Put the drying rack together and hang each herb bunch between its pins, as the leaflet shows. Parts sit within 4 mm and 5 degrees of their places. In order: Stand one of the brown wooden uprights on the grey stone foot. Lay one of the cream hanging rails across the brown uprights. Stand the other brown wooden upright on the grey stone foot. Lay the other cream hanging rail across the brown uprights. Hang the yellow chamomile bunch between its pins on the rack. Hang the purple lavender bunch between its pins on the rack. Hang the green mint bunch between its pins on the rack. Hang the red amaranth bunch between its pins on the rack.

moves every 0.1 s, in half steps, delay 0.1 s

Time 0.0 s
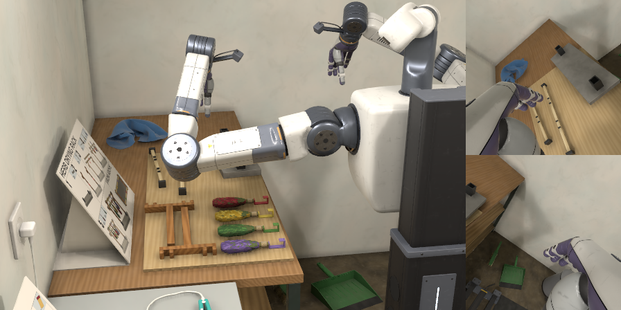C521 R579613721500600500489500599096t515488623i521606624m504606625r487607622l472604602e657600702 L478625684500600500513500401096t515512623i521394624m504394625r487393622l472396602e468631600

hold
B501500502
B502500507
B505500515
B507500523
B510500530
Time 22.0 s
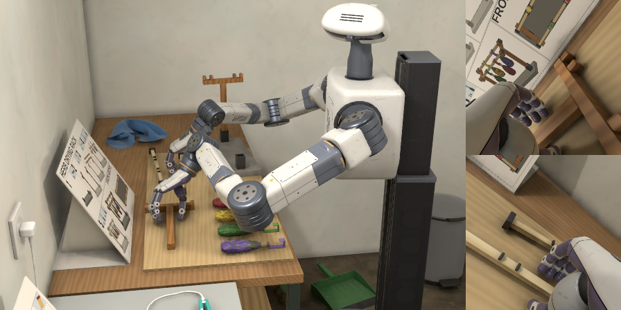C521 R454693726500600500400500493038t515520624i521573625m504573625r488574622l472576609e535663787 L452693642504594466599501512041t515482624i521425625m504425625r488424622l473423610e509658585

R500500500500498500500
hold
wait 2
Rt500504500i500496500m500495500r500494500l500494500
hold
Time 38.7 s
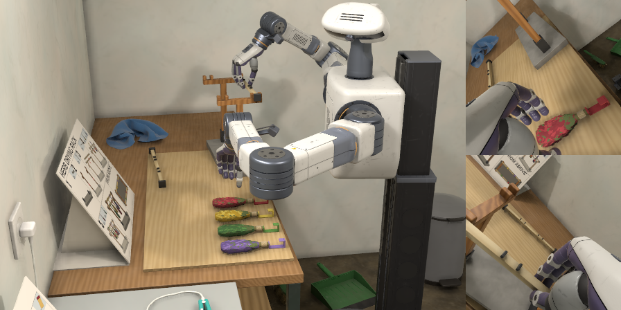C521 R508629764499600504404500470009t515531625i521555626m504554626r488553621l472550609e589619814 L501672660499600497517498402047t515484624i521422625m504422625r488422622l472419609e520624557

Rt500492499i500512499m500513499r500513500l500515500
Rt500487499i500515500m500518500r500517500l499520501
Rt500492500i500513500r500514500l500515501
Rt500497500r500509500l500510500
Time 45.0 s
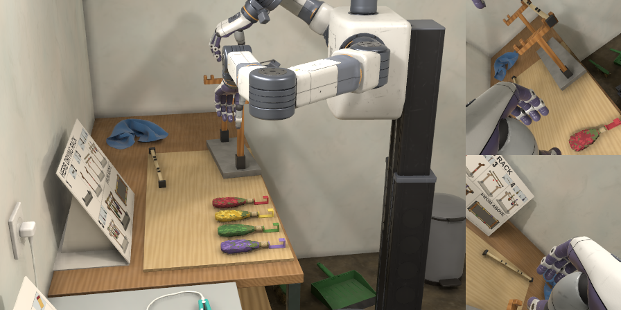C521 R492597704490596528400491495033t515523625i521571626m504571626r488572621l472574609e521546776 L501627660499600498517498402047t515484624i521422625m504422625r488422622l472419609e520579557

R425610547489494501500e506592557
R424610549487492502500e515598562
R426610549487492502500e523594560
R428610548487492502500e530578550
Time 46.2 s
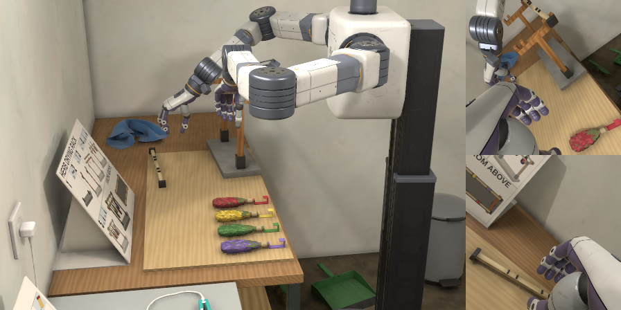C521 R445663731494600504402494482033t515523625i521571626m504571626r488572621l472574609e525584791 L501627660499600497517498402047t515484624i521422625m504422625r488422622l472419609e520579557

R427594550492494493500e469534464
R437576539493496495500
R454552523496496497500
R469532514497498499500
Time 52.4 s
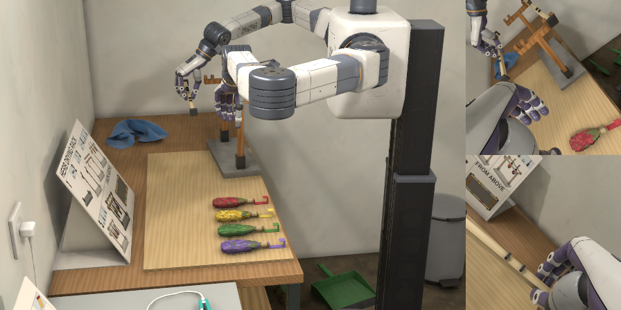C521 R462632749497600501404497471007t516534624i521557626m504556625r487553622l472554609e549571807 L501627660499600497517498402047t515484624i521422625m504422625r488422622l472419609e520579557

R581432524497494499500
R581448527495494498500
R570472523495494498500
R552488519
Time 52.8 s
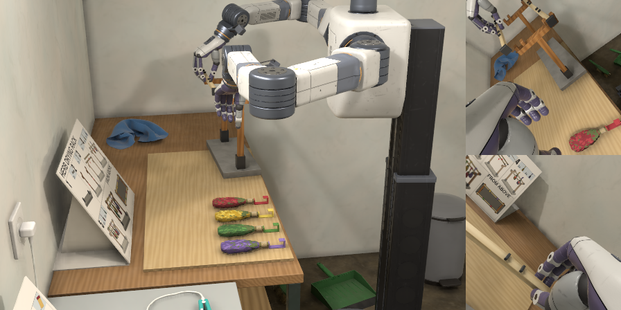C521 R478619754496600499406496467007t515534624i521557626m504556625r487554622l472554609e566573812 L501627660499600497517498402047t515484624i521422625m504422625r488422622l472419609e520579557

R530502510
R512508505499498498500
hold
hold
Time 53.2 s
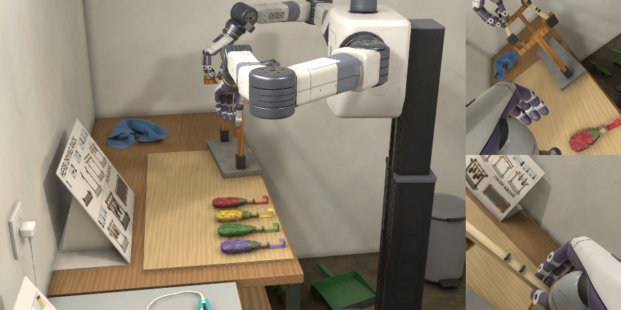C521 R483619756497600498406496466007t515534624i521557626m504556625r487554622l472554609e574576814 L501627660499600497517498402047t515484624i521422625m504422625r488422622l472419609e520579557

hold
hold
R501504502500502500500
R499510503500504500500
R499518503497504499500
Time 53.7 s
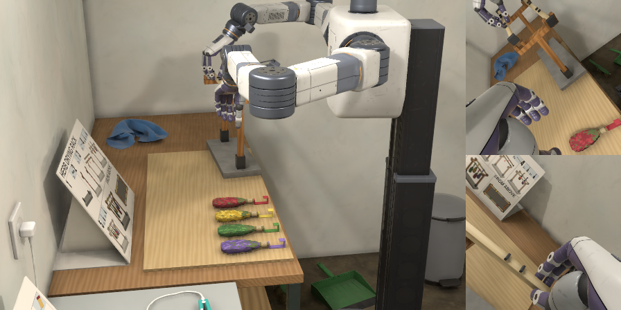C521 R483620756497600498406496466007t515534624i521557626m504556625r487554622l472554609e575576814 L501627660499600497517498402047t515484624i521422625m504422625r488422622l472419609e520579557

R497522504497504499500
R499524503
R501524502
R501524502
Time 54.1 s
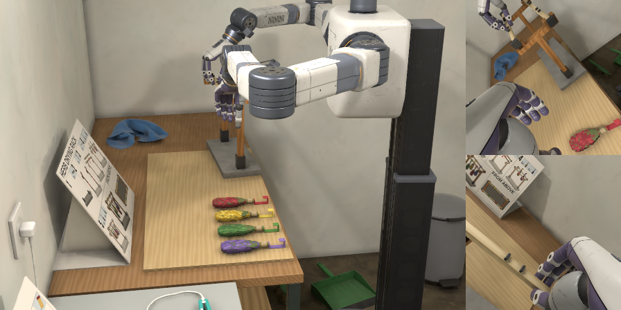C521 R483624757497600496405496468007t515534624i521557626m504556625r487554622l472554609e575576814 L501627660499600497517498402047t515484624i521422625m504422625r488422622l472419609e520579557

R501522502
R501518502
R500512500
hold
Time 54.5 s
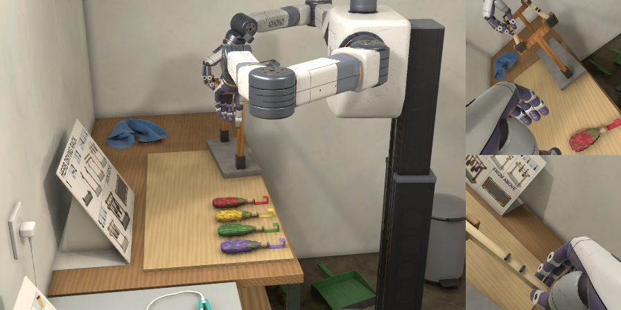C521 R483628757497600497405496468007t515534624i521557626m504556625r487554622l472554609e575577814 L501627660499600497517498402047t515484624i521422625m504422625r488422622l472419609e520579557

R500502500
hold
hold
Rt499507498i500495498r501498499 L496502488t500509500i500491500m500491500r500491500l500491500
Rt500499500i500499500m500499500r500500501 L489504474502502499500
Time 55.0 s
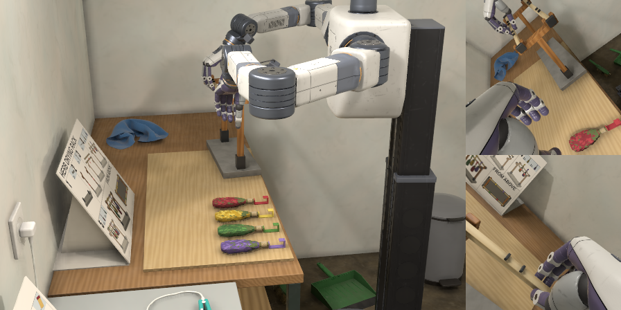C521 R483629757497600497405496468007t515534624i521557626m504556625r487554622l472554609e575577814 L501627660499600497517498402047t515485624i521422625m504422625r488421622l472419609e520579557

R500500500t500498500i500502500m500502500r500502500l500502500 L480510452502504499500t500507500
R500496500t500496500i500504500m500505500r500504500l500505500 L473514437504506498500
R500482500t500490500i500512500m500511500r500516500l500515500 L474512435504506498500
R502464499t500487500i500516500m500512500r500513500l499515501 L478506448502506499500
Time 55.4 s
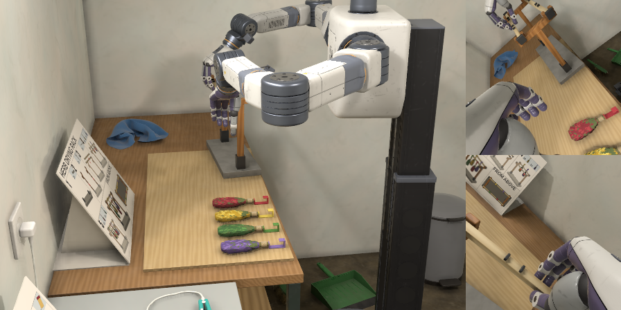C521 R483628757497600497405497468014t515531624i521560626m504559625r487557622l472557609e575577814 L497629650499600499514499401064t515493624i521414625m504414625r488413622l472410609e526581551

R504436494t500491500i500511500m500512500l499514500 L487502471500504500500
R506412490r500507500l500509500 L494500488
R504390485500502500500
R504378480l501502500
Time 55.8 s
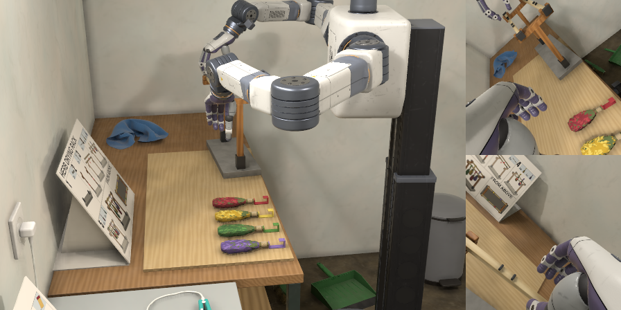C521 R484612756497600496405496469038t515520624i521573626m504573625r487572622l472575609e574575814 L494629645500600500512500401064t515493624i521414625m504414625r488413622l472410609e531582548

R504366473e470460493
R507366470500500500500t500501500
R507376470 L500500500
R503396471500502500500
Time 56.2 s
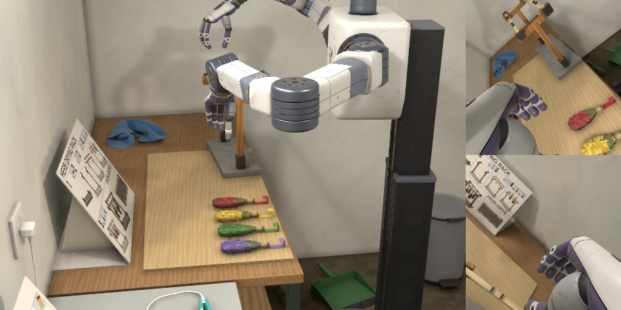C521 R485589751497600497405496469038t515520624i521573626m504573625r487573622l472575609e570569813 L494630645500600500512500401064t515493624i521414625m504414625r488413622l472410609e531582548

R503428479
R503456487
R501480497
hold
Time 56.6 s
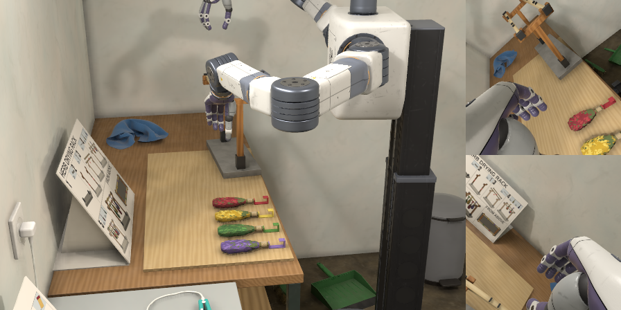C521 R486575747497600497405496470037t516521624i521573626m504573625r487573622l472575609e564562810 L494630645500600500512500401064t515493624i521414625m504414625r488413622l472410609e531582548

R500500500
hold
hold
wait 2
R500506500 L500506500
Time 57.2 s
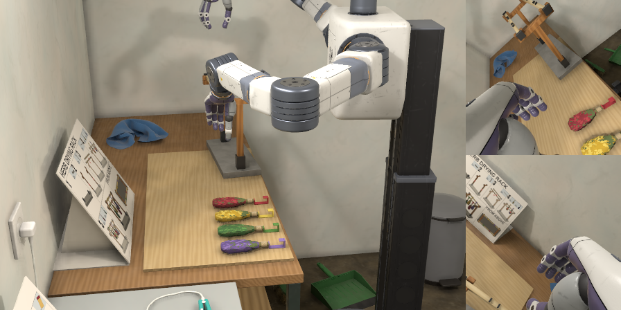C521 R486575747497600497405496470037t516521624i521573626m504573625r487573622l472575609e564562810 L494630645500600500512500401064t515493624i521414625m504414625r488413622l472410609e531582548

R500518500e503514501 L500518500e500510500
R500530500e503528501 L500532500e500524500
R500542500e503540501 L500542500e500538500
R498550501e503546501 L500552500e500546500
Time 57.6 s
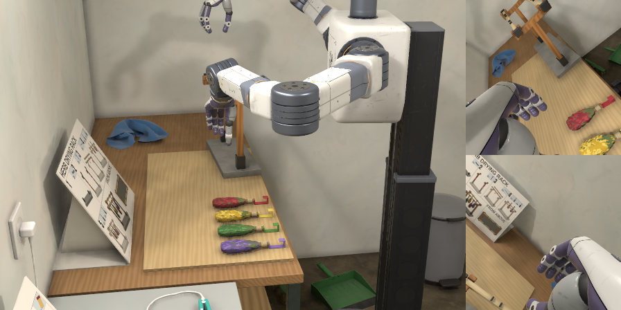C521 R486581747497600496405496470037t516521624i521573626m504573625r487573622l472575609e564566810 L494635645500600500512500401064t515493624i521414625m504414625r488413622l472410609e531587548

R500556500e503550501 L500556500e500550500
R500554500e501552502 L500554500e500550500
R500546500e500546500 L500544500e500546500
R501542502e500544500 L500540500e500544500
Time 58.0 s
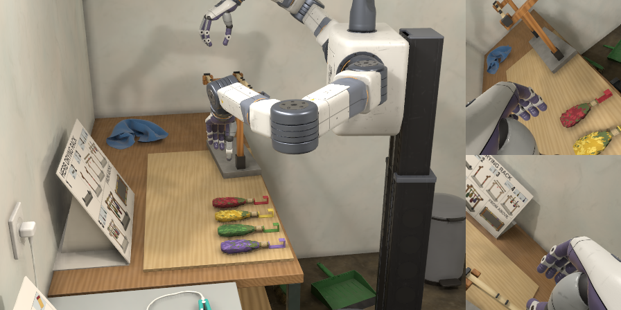C521 R486590747497600496405496470037t516521624i521573626m504573625r487573622l472575609e564574810 L494645645500600500512500401064t515493624i521414625m504414625r488413622l472410609e531594548

R500540500e500542500 L500540500e500542500
R500544500e500544500 L500544500e500544500
R500544500e500544500 L500546500e500544500
R500546500e500546500 L500546500e500546500
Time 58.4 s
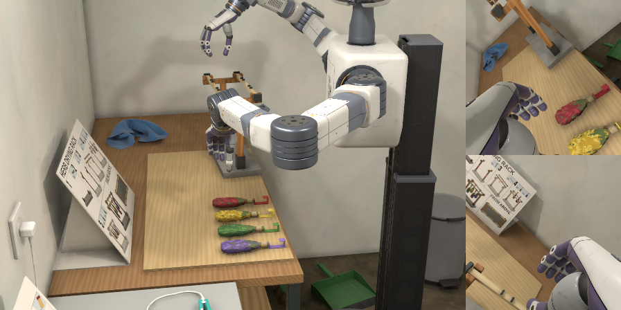C521 R486599747497600497405496470037t516521624i521573626m504573625r487573622l472575609e564582810 L494653645500600500512500401064t515493624i521414625m504414625r488413622l472410609e531603548

R500544500e500546500 L500546500e500546500
R500546500e500548500 L500546500e500548500
R500548500e500548500 L500548500e500548500
R500546500e500548500 L500546500e500548500
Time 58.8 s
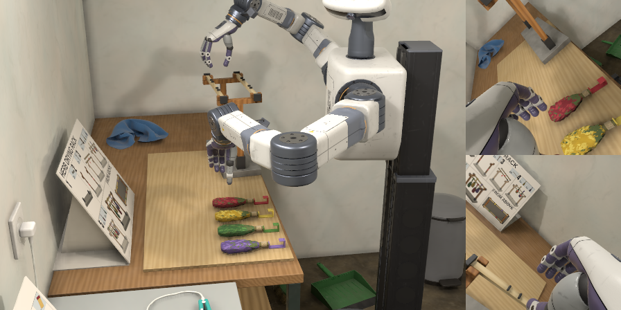C521 R486608747497600496405496470037t516521624i521573626m504573625r487573622l472575609e564592810 L494662645500600500512500401064t515493624i521414625m504414625r488413622l472410609e531612548

R500546500e500548500 L500546500e500546500
R500542500e499546498 L500542500e500546500
R500534500e497542499 L500534500e500542500
R500520500e497526499 L500520500e500528500
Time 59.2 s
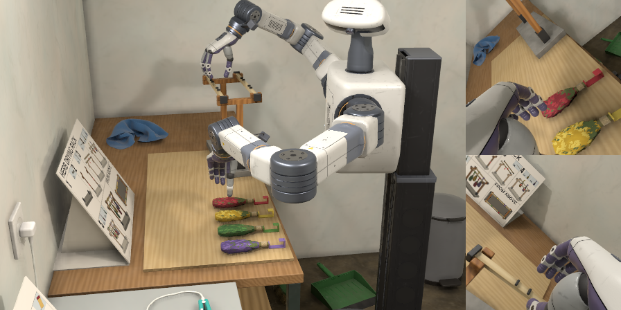C521 R486617747497600496405496470037t516521624i521573626m504573625r487573622l472575609e564603810 L494672645500600500512500401064t515493624i521414625m504414625r488413622l472410609e531623548

R500510500
hold
L500502500
hold
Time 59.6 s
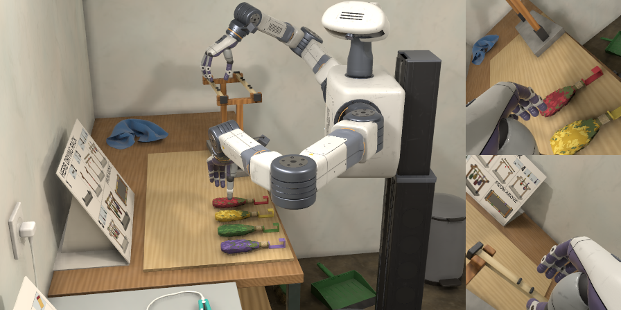C521 R486618747497600497405496470037t516521624i521573626m504573625r487573622l472575609e564604810 L494673645500600500512500401064t515493624i521414625m504414625r488413622l472410609e531625548

hold
L499512498
L499524498
L501542497
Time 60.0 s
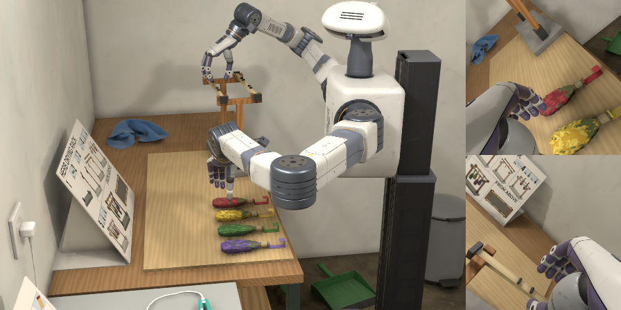C521 R486618747497600496405496470037t516521624i521573626m504573625r487573622l472575609e564604810 L494674645500600500512500401064t515493624i521413625m504414625r488413622l472410609e531625548

L502554499
L502560499
L500558500
L499550498
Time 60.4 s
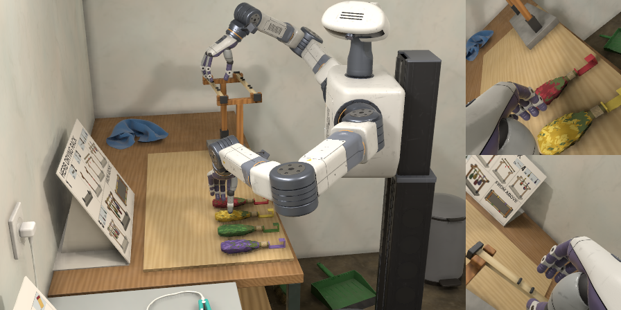C521 R486618747497600497405496470037t516521624i521573626m504573625r487573622l472575609e564604810 L494684645500600500512500401064t515493624i521413625m504414625r488413622l472410609e531629548

L498540501
L498526501
L498518501
hold
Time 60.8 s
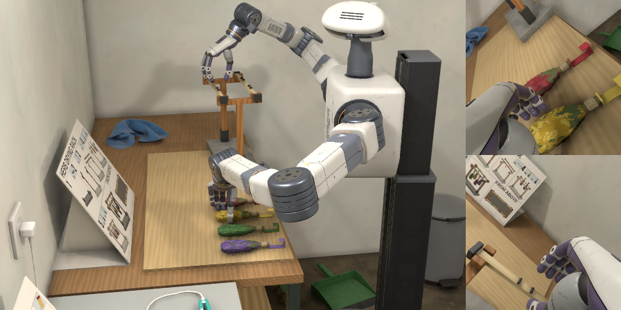C521 R486618747497600497405496470037t516521624i521573626m504573625r487573622l472575609e564604810 L494692645500600500512500401064t515493624i521413625m504414625r488413622l472410609e531633548

hold
L502500499
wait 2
Lt502486500i500512500m500510500
hold
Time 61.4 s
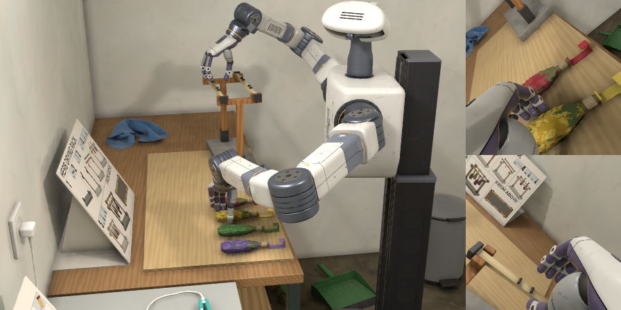C521 R486618747497600497405496470037t516521624i521573626m504573625r487573622l472575609e564604810 L494692645500600500512500401064t515492624i521414625m504414625r488413622l472410609e531633548

Li500512500m500510500
Li500505500m500505500
Lt501494500i500507500m500507500
Li499510499m501510500
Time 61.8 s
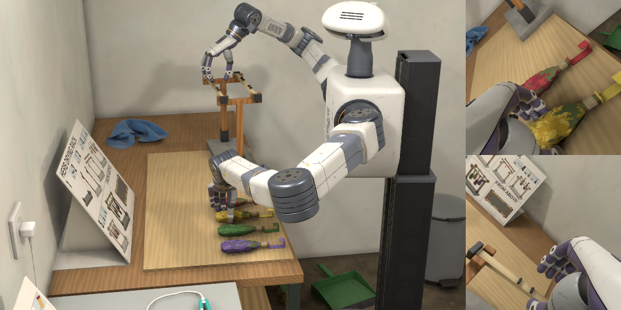C521 R486618747497600496405496470037t516521624i521573626m504573625r487573622l472575609e564604810 L494692645500600500512500401044t517482625i521424626m504423625r488413622l472410609e531633548

Li499512498m501511499
Lm501511497
Li500508498m500508497
Li500505498m500504497
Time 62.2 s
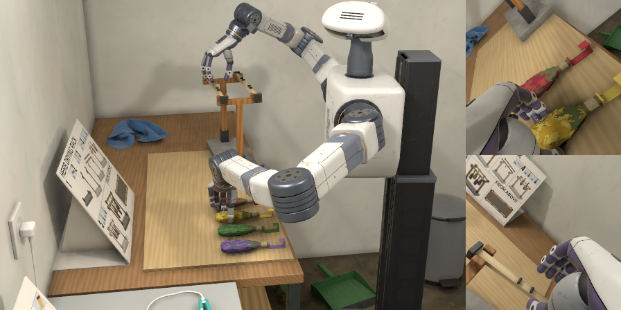C521 R486618747497600496405496470037t516521624i521573626m504573625r487573622l472575609e564604810 L494692645500600500512500401042t517486625i521429626m504428626r488413622l472410609e531633548

hold
hold
hold
R504496489t499497500i500503500m500503500r500503500l500503500 L500494500
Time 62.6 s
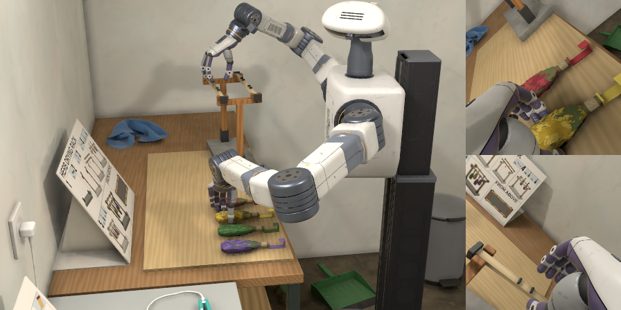C521 R486618747497600497405496470037t516521624i521573626m504573625r487573622l472575609e564604810 L494692644500600500512500401043t518487625i521429625m504428624r488413622l472410609e531633548

R511488477500502500500 L498486501501500497500e497488499
R521476453499504503500 L496470506502500495500
R531468433499506503500 L496456513504498489500
R542458410499506503500t500499500e472444476 L497442524507496479500
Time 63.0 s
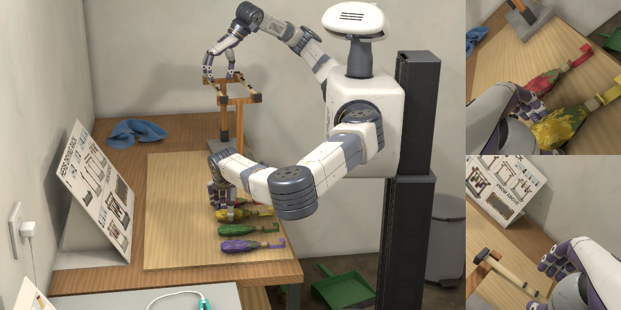C521 R488615741495600496404495472043t515518624i521576626m504576626r487576622l472578609e561601808 L494689645502600500512500401043t518487625i521429625m504428624r488413622l472410609e530631549

R549452392500506504500e464428464 L499436534510494466500
R550450385498508505500e462418456 L498434546512492453500
R549452388498508505500e462416447 L498434553515490445500
R547448393496508506500e468414440 L497432560517488440500
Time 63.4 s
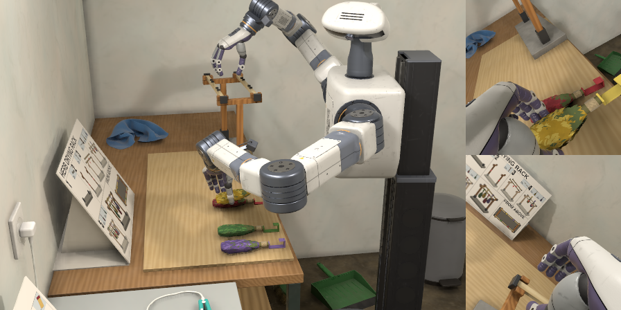C521 R497607723493600496403492476044t515518624i521576626m504576626r487576622l472578609e556590803 L494678651522597507516503401043t518487625i521429625m504428624r488413622l472410609e525629553

R544450401496506506500e475418437 L498434564515488441500
R538456411496506504500e482428437 L502436566515490441500
R529466429497504504500e488442445 L506436569516490443500
R518478455 L507436572515490441500
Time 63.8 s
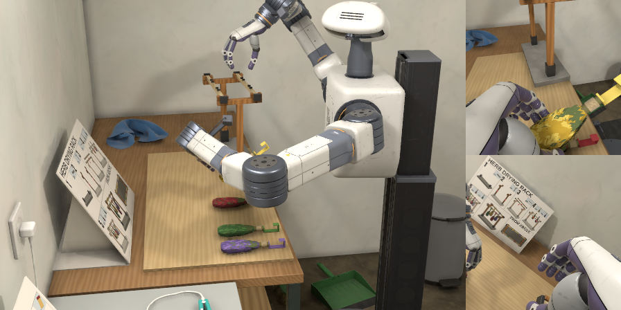C521 R506597701488599495403487482044t515518624i521576626m504576626r487576622l472578609e550571788 L496662666561576521527505404043t518487625i521429625m504428624r488413622l472410609e514631565

R507488479 L509436576515488441500
L512440581515490441500e475548553
R500500500 L515442582516490443500e481570556
L515448573514490448500e489578555
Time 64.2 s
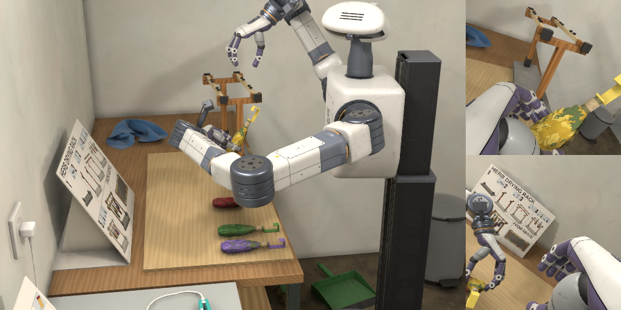C521 R508595697487599495403487482044t515518624i521576626m504576626r487576622l472578609e550568786 L498650679582549532534504406043t518487625i521429625m504428624r488413622l472410609e509636572

L512454559511492456500e495570547
L507464541508494467500e497550535
L504476525505496479500e500532522
L501488511504498489500
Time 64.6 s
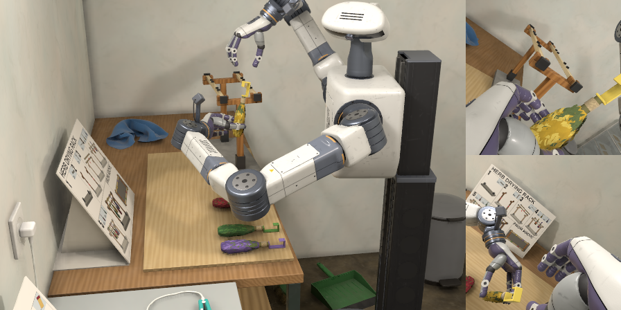C521 R508595697487599494403487482044t515518624i521576626m504576626r487576622l472578609e550569786 L500639692590519539539500408043t518487625i521429625m504428624r488413622l472410609e507649582

hold
R500500500500502500500
hold
R500500500
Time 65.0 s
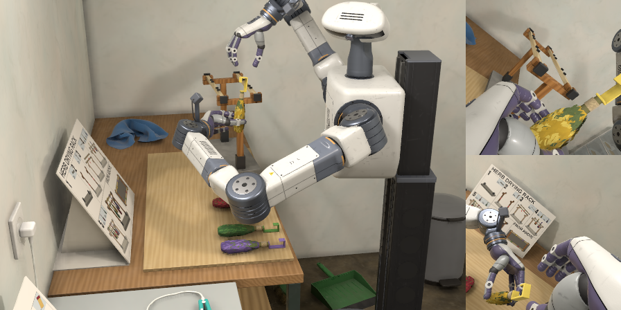C521 R508595697487599494403487482044t515518624i521576626m504576626r487576622l472578609e550569786 L500637693591514540540499408043t518487625i521429625m504428624r488413622l472410609e507651583

hold
R500506500498498501500
R497516504498496501500
R496528504496492500500
R493540504496492500500
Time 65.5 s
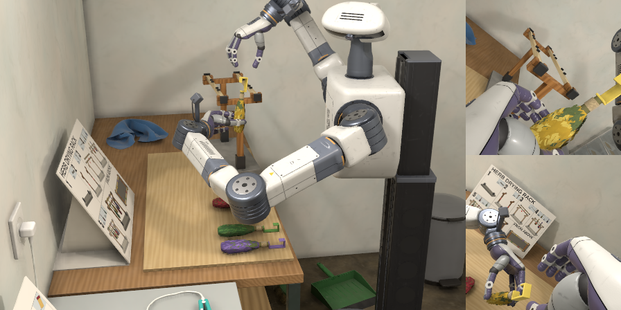C521 R508596697487599494403486482044t515518624i521576626m504576626r487576622l472578609e550570786 L500638693591514540540499408043t518487625i521429625m504428624r488413622l472410609e507651583

R492542502496492500500
R493538499
R495528498 L500500500
R496522497
